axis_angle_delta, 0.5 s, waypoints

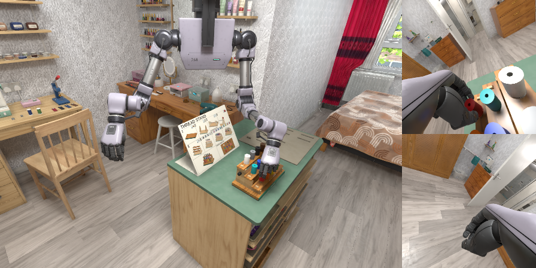R 530 -409 1007, 0 0 -100, 99 -14 0, 3, tips 15 37 125, 21 56 125, 5 55 125, -12 57 122, -30 57 109. L 519 225 857, 1 -2 -100, -86 51 -2, 23, tips 15 -27 125, 22 -65 126, 5 -65 125, -11 -40 62, -27 -38 56. Base. Camera 1251 -177 1510, -86 11 -49, 12 99 2

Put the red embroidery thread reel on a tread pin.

right position: 0.0 0.0 0.0; gripper: 0.4; thumb: -0.1 0.1 -0.1; index: 0.0 0.0 0.0; middle: 0.0 0.1 0.1; ring: 0.0 0.0 0.0; little: 0.0 0.0 0.0
left position: 0.0 0.0 -1.9; gripper: 1.9; thumb: 0.0 -0.2 0.0; index: 0.0 0.0 -0.1; middle: 0.0 0.2 -0.1; ring: 0.0 0.0 0.2; little: 0.0 0.0 0.2
base: 0.0 0.0 0.0
